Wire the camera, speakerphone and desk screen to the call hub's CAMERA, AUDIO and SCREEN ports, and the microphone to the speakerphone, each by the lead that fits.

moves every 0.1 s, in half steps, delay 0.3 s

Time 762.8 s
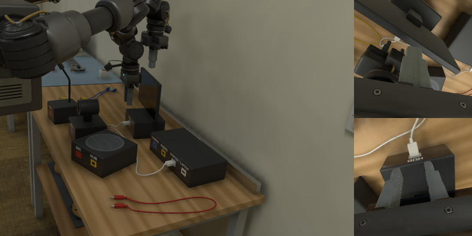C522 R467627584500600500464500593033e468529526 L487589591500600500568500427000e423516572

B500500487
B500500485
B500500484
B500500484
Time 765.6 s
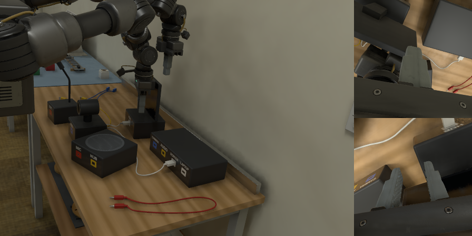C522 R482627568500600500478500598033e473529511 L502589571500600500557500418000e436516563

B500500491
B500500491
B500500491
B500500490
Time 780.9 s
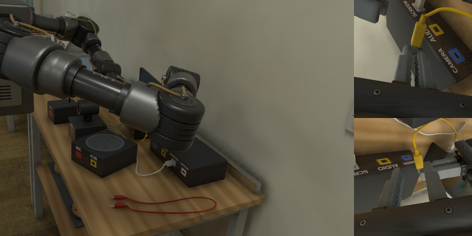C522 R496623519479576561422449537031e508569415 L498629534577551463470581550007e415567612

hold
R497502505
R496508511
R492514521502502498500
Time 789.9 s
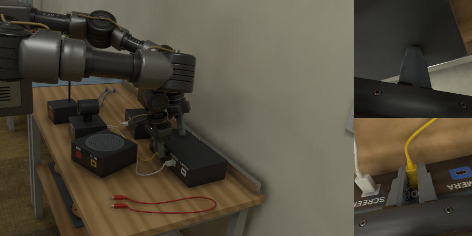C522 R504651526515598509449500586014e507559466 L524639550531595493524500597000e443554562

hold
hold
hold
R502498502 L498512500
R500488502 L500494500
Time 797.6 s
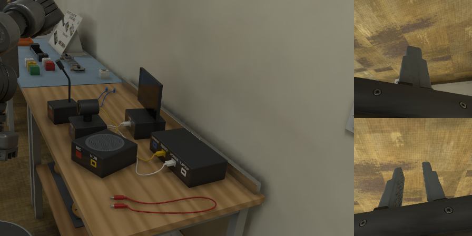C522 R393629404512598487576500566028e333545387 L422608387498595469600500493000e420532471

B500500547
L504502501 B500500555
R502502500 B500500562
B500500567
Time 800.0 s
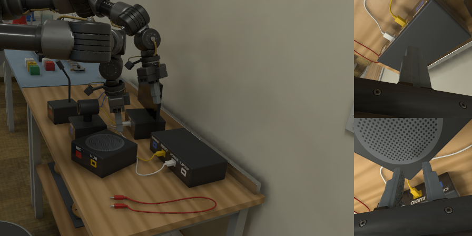C522 R468629526517598503479500598028e454545465 L497608543526595483554500584000e423532582

hold
hold
hold
R498496508498484498505e499478506 L496478509500502500518
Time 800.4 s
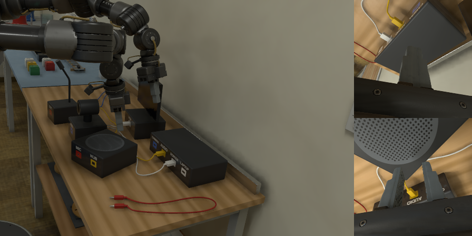C522 R468629527517598504478500598028e455545467 L497608544526595484553500585000e422532583

R495492515497464495500e497452518 L492452521502504500500
R491486527495440493500e494446519 L483428546502506500500
R488482532494422491500e494460519 L470418568504508501500
R488480538490410488500 L463432597504510503500
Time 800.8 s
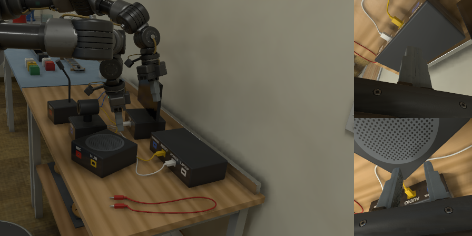C522 R468628528518598505471501596033e455544467 L496605545526595484554500584006e422531584

R490478541491406486500 L458452618505512503500
R488482542489406484500 L454476631505514503500
R488482540487406481500 L450488631505516503500e463466617
R488482540487408481500 L448498626507516504500e459472604
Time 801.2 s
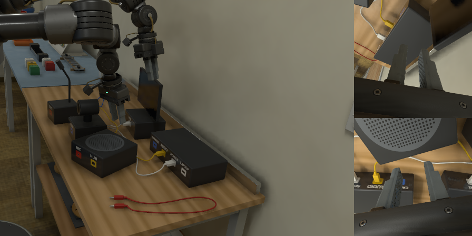C522 R465625535521597510424510564033e454535471 L490591561524596485559498581018e419517598

R486484540486406479500 L447502626507516504500e454480599
R486486542486408477500 L447500624507516505500e452484590
R485488544484408476500 L449500624507518505500e449486582
R488488542483410474500 L451500625507518505500e448488575
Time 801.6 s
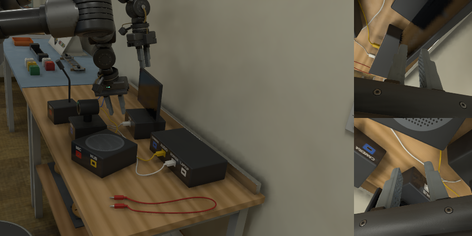C522 R463621543524596517403525500033e453530476 L480588588522597487568495573018e411510623

R488490540483410472500 L448502628507518504500
R488492542483410472500 L447500626507518504500e449504573
R487494544482410470500 L445498624507518505500e449514571
R489496545482412468500 L447500624507520505500e451516564
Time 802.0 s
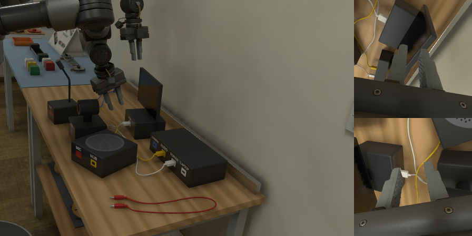C522 R460619552528593523431536438033e451526482 L469588615517598489577494564018e401507642

R487496546480412466500 L450502627507520505500e453510550
R487498546478412465500 L450502629507520505500e455502540
R486498548479414463500 L448500628507518505500e459498533
R485500544479416461500 L447498624507518504500e460496529
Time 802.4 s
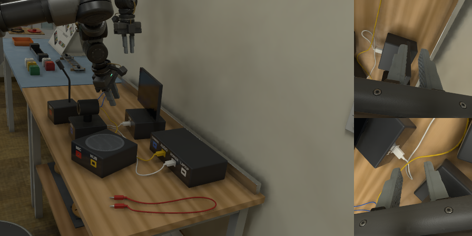C522 R458618562531590530492534406033e449523489 L458589641513599491585493552018e389509657

R482500541477414461500 L446498620505518505500e466504528
R484500542476414458500 L447498622505518505500e475514524
R485500544476418457500 L451508623505518505500
R485500544476418457500 L455526624507518505500
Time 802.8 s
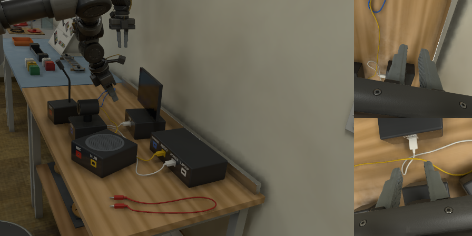C522 R454618572534587536556512418033e445520498 L447589668509599494592494539018e380509665

R488496542474420456500e488504528 L460546619507518505500
R488498542475420452500e493512527 L465572603505516505500e518566520
R488500542473422452500e497522524 L472594582505514503500e520586522
R488500542471422449500e498522522 L480616559505514503500e517592520
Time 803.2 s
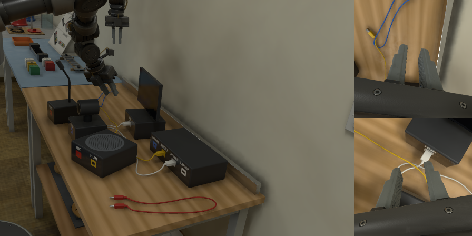C522 R451617581537583543591477466033e441518506 L437592694505600496596496526018e377513669

R486498542471424449500e496522520 L488624538504514503500e518592512
R488494542472424448500e496520520 L491620525504510503500e515590507
R486496540472428448500e498526518 L491610516504508503500e512584502
R488496538475436452500e497524518 L492588509502506500500e510568500
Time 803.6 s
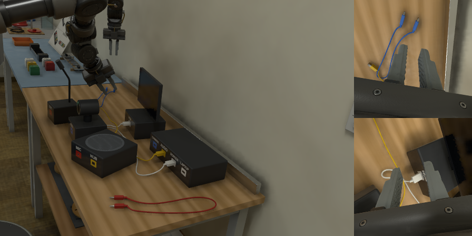C522 R448617590540578548579444526033e440522512 L431613710502600498599499515018e381529673

R489498535478446459500e499524514 L495568505502504500500e509554498
R491498525484460468500e498518512 L497542504
R493500515488472477500e499512506 L500520500
Re502508502
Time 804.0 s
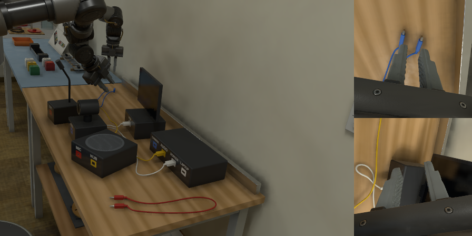C522 R446616599542574553532433567033e439526516 L429634713500600499599500510018e384546673

R498498500499496496500
hold
R500500500500500500500
R500498498
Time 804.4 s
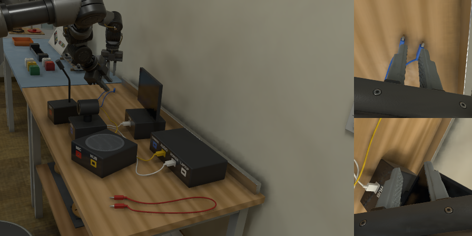C522 R445616602542572555511436576033e439529518 L429638714500600500600500510018e385551673

R497488483498496500500 L492490500500502500500
R491476462496490501500 L484484499
R483462429490482500500 L478490496500502500500
R478454404488476500500 L478504496500504500500
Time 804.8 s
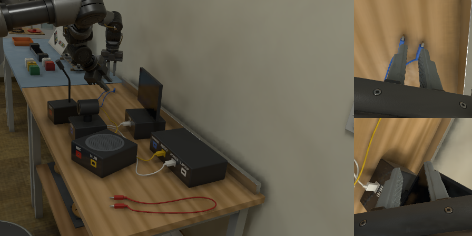C522 R445616601542572555511436576033e439529518 L429638714500600500600500510018e385551673

R478460386486472499500 L486512497
R476472375486470499500 L496512499
R472486372486470499500 L500508500
R470496374486470499500
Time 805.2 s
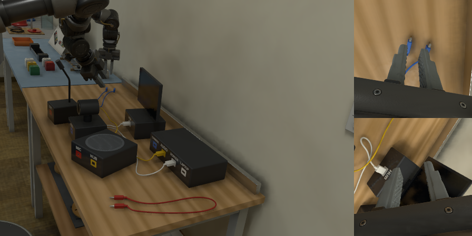C522 R441608585535575556499441581033e442520506 L425637714500600500600500507018e379548676

R472500386487474502500e509490392
R475502407491478502500e504494407
R485502434494484501500e502500429
R492502456496488501500
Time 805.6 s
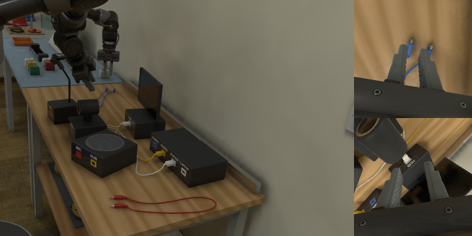C522 R435605559524580554481449584033e447513481 L425639714500600500600500507018e379549677

R498502479
R499502494498498500500
hold
hold
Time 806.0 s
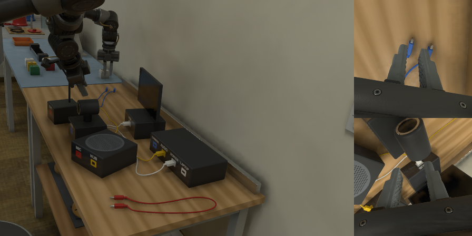C522 R433605546518582554472452583033e447513465 L425639714500600500600500507018e379549677

hold
L500498498
R502498498
R502498498
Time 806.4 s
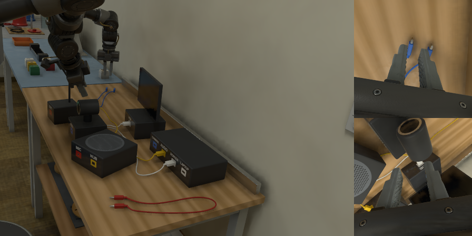C522 R432605546518583553472453583033e447513464 L425639714500600500600500507018e379549677

hold
hold
L500508500
L500518500
